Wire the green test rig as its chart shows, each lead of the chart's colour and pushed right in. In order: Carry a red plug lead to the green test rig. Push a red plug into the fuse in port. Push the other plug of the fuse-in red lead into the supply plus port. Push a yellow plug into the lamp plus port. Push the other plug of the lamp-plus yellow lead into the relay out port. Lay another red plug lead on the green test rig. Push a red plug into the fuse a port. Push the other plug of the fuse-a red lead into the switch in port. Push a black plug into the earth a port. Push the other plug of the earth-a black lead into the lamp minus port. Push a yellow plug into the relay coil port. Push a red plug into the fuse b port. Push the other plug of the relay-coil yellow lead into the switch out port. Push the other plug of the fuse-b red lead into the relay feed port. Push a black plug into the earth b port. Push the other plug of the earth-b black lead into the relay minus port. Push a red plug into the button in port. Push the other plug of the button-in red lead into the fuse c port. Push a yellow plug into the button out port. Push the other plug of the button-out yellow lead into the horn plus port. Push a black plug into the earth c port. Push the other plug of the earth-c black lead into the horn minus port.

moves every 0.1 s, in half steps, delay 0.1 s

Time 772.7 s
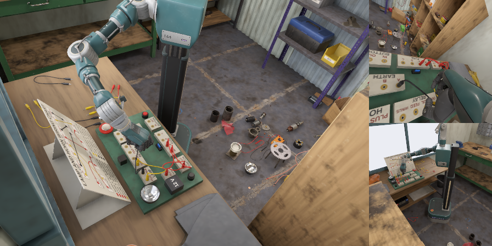C548 R483731422500600498599500489014t517527606i517568608m506544575r490540566l478539559e420676493

R499518498
hold
hold
hold
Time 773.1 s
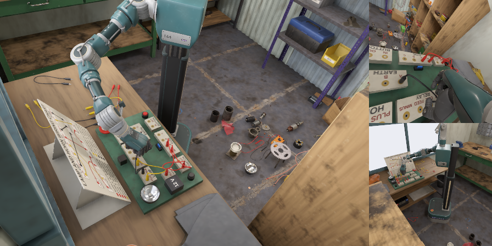C548 R483735421500600500599500488014t517527606i517568608m506544575r490540566l478539559e422677493

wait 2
Rt500503500i500497500
Rt501505500i501495500
hold
Rt500503500i500495500
Ri500495500
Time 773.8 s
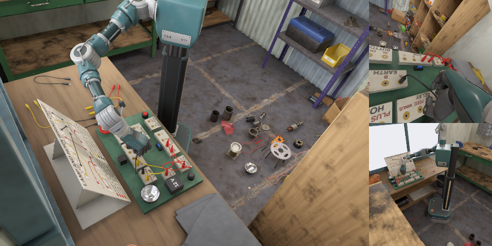C548 R483735421500600500599500488007t518531607i518563608m506544575r490540566l478539559e422677493

Rt500501500i501495500
Rt500502500i501495500
Rt500503500i500495500
Rt500503500i500495500
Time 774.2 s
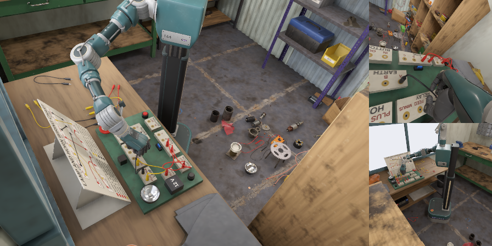C548 R483735421500600500599500488002t518534607i519557608m506544575r490540566l478539559e422677493

Rt500503500i500495500
Rt500503500
Rt500503500
Rt500503500
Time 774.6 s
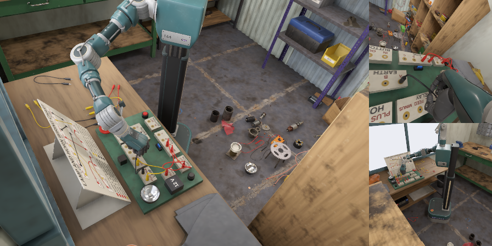C548 R483735421500600500599500488000t518537607i519552608m506544575r490540566l478539559e422677493

Rt500504500
Rt500505499
Rt500502498i500497498m500500499r500500499
Rt500503497i501494497m500500497r500500497l501500498
hold
Rm500500497r500500497l501500497
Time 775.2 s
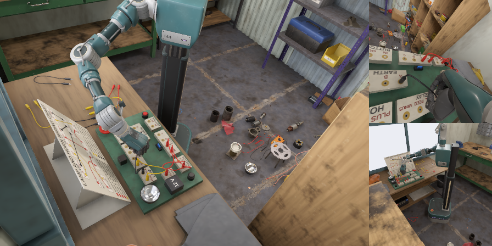C548 R483735421500600500599500488000t517540606i519551608m506544573r490540564l479539558e422677493

Rt501504498m500500497r500500497
Rm500500497r500500497l500500498
Rm500500497r500500497l500500498
R500496500m500500497l500500498
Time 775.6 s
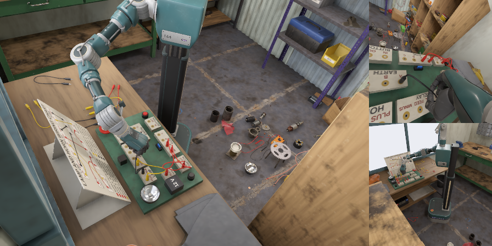C548 R483735421500600500599500488000t517540606i519550608m506544569r490540561l479540555e422677493

R499494496m500500497r500501498l500501498
R498490494m500500497
R499490496m500501498l500501499
R499490496r499501499
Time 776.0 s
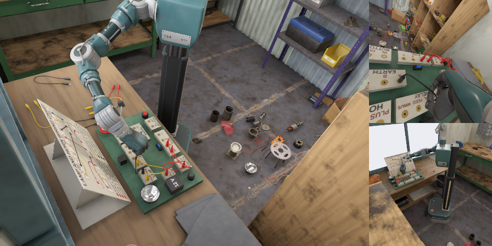C548 R482733420500600500599500488000t517540606i519550608m507544565r490541559l479541553e422676492

R499490496
R500488494r500501499
R500488494r500501499
R501488496
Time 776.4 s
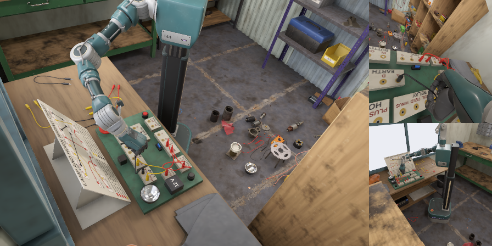C548 R481731419500600500599500488000t517540606i519550607m507545565r490542557l478541552e422675491

R501488497e502488495
R501488497
R501490496
R501490496
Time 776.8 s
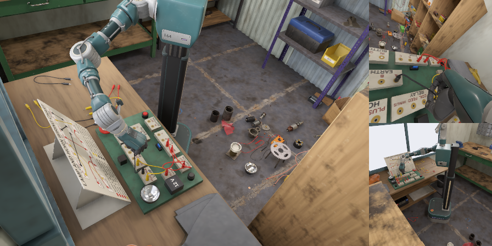C548 R481729418500600500599500488000t517540606i519550607m507545565r490542557l478541552e422673491

R502488495
R504488494
R504488494
R504488494
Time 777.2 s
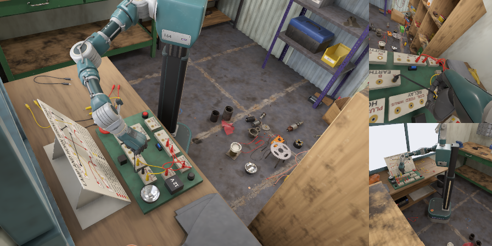C548 R481727416500600500599500488000t518540606i519550607m507545565r490542557l478541552e423672489

R504488494
R505488496
R505488496
R505488496500498500500
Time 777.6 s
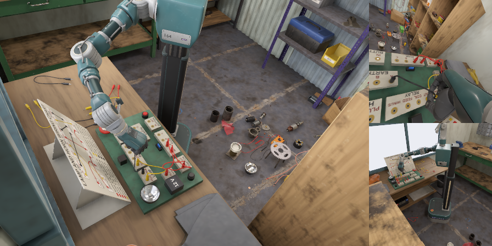C548 R482725415500600500599500488000t518540606i519550607m507545565r490542557l478541552e424672489

R504488494
R505488496
R505488496
R508488497
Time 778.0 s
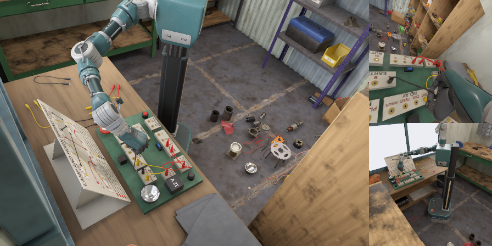C548 R482723414500600500599500489000t518540606i519550607m507545565r490542557l478541552e425670487

R509488497
R511490496
R509490497
R509490497
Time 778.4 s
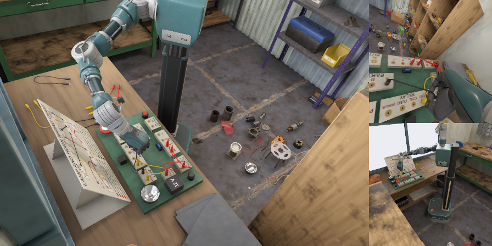C548 R484721413500600500599500489000t518540606i519550607m507545565r490542557l478541552e425670486

R509488497
R509488497
R509490497
R499502503
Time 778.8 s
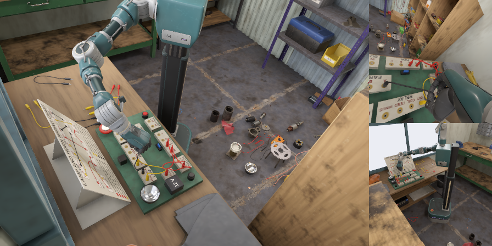C548 R485719413500600500599500489000t518540606i519550607m507545565r490542557l478541552e426669485

hold
hold
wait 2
R503498501
R503496503
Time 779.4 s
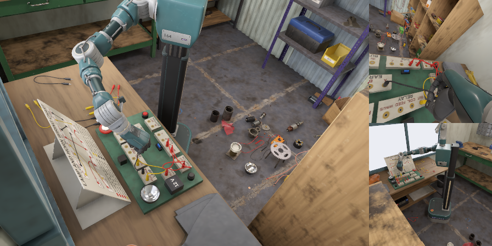C548 R485720413500600500599500489000t518540606i519550607m507545565r490542557l478541552e426669486

R506494506
R509494508
R511494509
R511494509
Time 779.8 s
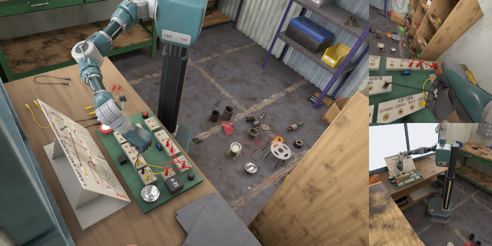C548 R486719414500600500599500489000t518540606i519550607m507545565r490542557l478541552e426669486

R511494509
R511496509
R513496508
R513498508
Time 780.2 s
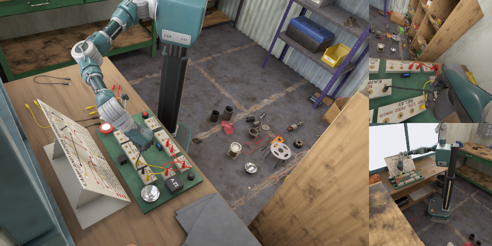C548 R488718415500600500599500489000t518540606i519550607m507545565r490542557l478541552e425669486

R513498508500498500500
R511498509
R511496509
R511498509
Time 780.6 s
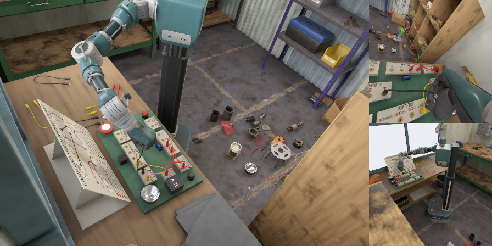C548 R490718416500600500600500490000t518540606i519550607m507545565r490542557l478541552e425670486

R511498509
R513500508500498500500
R513498508
R513500508
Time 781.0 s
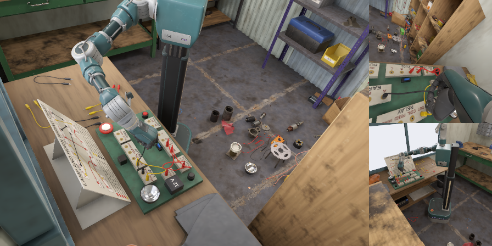C548 R492718418500600500600500491000t518540606i519550607m507545565r490542557l478541552e425670486

R511502509500498500500
R511506507
R511506507500496500500
R511506507
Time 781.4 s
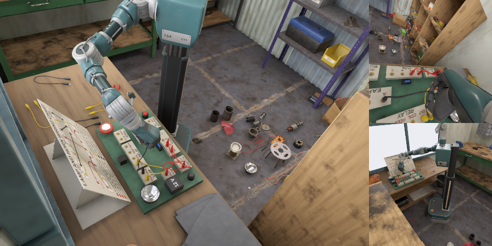C548 R494719419500600500600500492000t518540606i519550607m507545565r490542557l478541552e426671486

R511506507
R513506506498498501500
R512506504498496501500
R510508505
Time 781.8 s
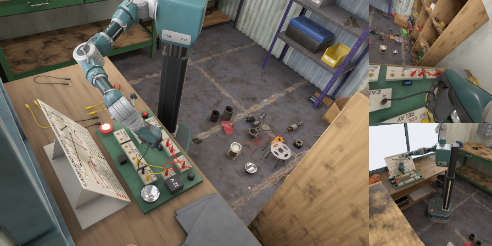C548 R496720420500600500600500494000t518540606i519549607m507545565r490542557l478541552e427671486

R510508505500498500500
R510508505500498500500
R508508506500496500500
R506510506
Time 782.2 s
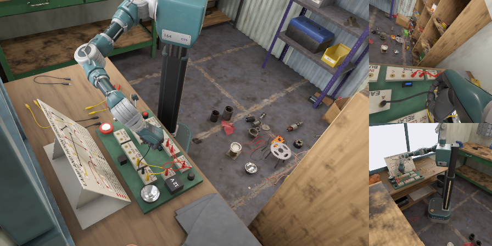C548 R497722421500600500600500496000t518540606i519549607m507545565r490542557l478541552e428673486

R506510504500496500500
R508510504
R508508504500498500500
R506508504500498500500
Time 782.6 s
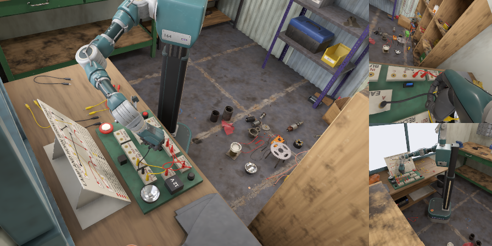C548 R498724421500600500600500498000t518540606i519549607m507545565r490542557l478541552e429673486

R504508505500496500500
R504510505
R504510505500498500500
R504510505500498500500
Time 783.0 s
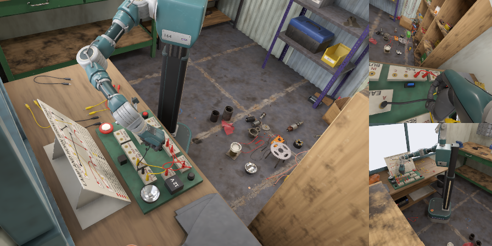C548 R499726422500600500600500500000t518540606i519549607m507545565r490542557l478541552e430674486

R504510505500496500500
R504512505
R504512505
R504512505498498501500
